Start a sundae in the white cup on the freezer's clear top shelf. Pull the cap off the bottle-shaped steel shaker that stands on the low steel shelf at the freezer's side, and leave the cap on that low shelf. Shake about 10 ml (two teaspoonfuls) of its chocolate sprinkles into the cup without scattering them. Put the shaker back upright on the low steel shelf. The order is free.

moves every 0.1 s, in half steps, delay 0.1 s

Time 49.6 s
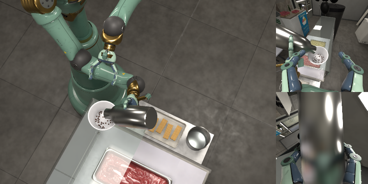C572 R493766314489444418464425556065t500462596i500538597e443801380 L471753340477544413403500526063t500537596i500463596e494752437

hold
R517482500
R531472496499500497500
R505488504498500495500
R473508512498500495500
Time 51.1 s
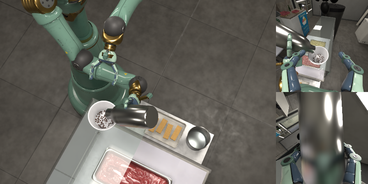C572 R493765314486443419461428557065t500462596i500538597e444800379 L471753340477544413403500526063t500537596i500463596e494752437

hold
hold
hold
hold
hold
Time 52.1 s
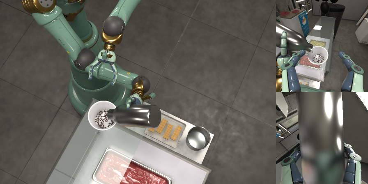C572 R497762314485443419460429557065t500462596i500538597e447797379 L471753340477544413403500526063t500537596i500463596e494752437

R485496505499500496500
R515476501
R504492506499500497500
R480514510
R492500506
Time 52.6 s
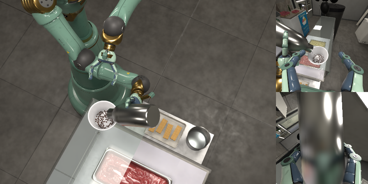C572 R495763314483443419458430558065t500462596i500538597e447798379 L471753340477544413403500526063t500537596i500463596e494752437

R517478500
R503492503e514492503
R473516510
R469516510
hold
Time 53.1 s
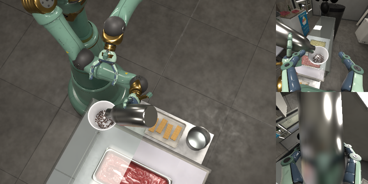C572 R493764314484443419458430558065t500462596i500538597e445799380 L471753340477544413403500526063t500537596i500463596e494752437

hold
hold
hold
hold
hold
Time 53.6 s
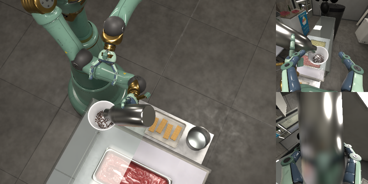C572 R492764314483443419458430558065t500462596i500538597e444800380 L471753340477544413403500526063t500537596i500463596e494752437

hold
R519480500
R533470497498500499500
R507490505
R475512510499500497500
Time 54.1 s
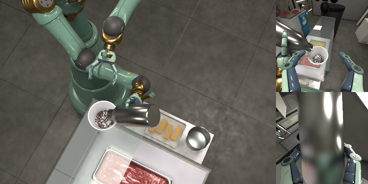C572 R496761314483443420458431558065t500462596i500538597e448797379 L471753340477544413403500526063t500537596i500463596e494752437

R487498506
R515476501499500497500
R503490503499500497500
R478512509
R492498506499500497500
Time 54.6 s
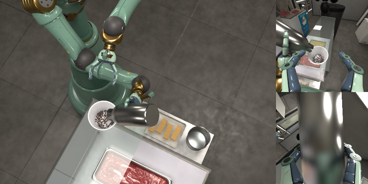C572 R494762314482443420457432559065t500462596i500538597e448797379 L471753340477544413403500526063t500537596i500463596e494752437

R516476502
R503492503
R478514509
R492500506
R517478500
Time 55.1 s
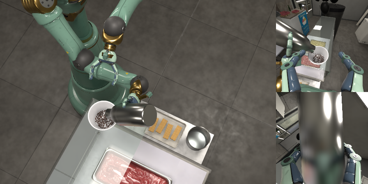C572 R493763314482443420456432559065t500462596i500538597e446799379 L471753340477544413403500526063t500537596i500463596e494752437

R503492503
R473518510
R471518511
R485504507
hold
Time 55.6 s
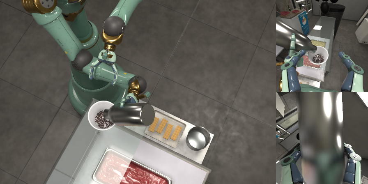C572 R491764315482443420456432559065t500462596i500538597e444800379 L471753340477544413403500526063t500537596i500463596e494752437

hold
hold
hold
hold
hold
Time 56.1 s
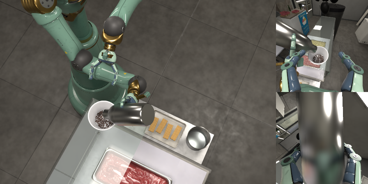C572 R491764315481443420456432559065t500462596i500538597e444800379 L471753340477544413403500526063t500537596i500463596e494752437

hold
hold
hold
hold
hold
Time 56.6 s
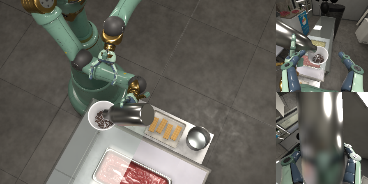C572 R491764315481443420456432559065t500462596i500538597e444800379 L471753340477544413403500526063t500537596i500463596e494752437

hold
hold
hold
hold
hold
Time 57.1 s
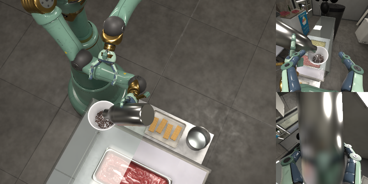C572 R491764315481443420456432559065t500462596i500538597e444800380 L471753340477544413403500526063t500537596i500463596e494752437

hold
hold
hold
hold
hold
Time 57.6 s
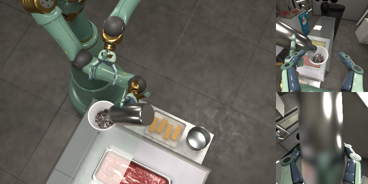C572 R491764315481443420456432559065t500462596i500538597e444800380 L471753340477544413403500526063t500537596i500463596e494752437

hold
hold
hold
hold
hold
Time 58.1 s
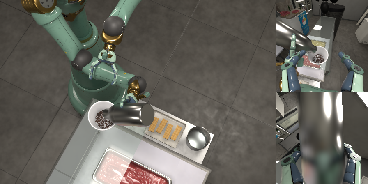C572 R491764315481443420456432559065t500462596i500538597e444800380 L471753340477544413403500526063t500537596i500463596e494752437

hold
hold
hold
hold
hold
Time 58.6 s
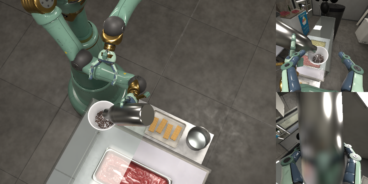C572 R491764315481443420456432559065t500462596i500538597e444800380 L471753340477544413403500526063t500537596i500463596e494752437

hold
hold
hold
hold
hold
